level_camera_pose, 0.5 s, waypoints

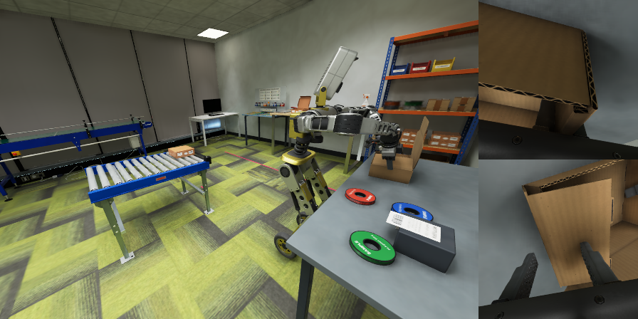R 761 381 811, 43 89 17, 60 -42 68, 60. L 924 458 997, 32 91 -27, 65 0 76, 9. Base. Camera 1282, -2 36 93, 100 6 0
R690595453543589517560458568060 L731614499532591473565500576009 B500500500

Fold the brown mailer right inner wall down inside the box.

R695602458531595504565476572060 L731617499531591473565500576006
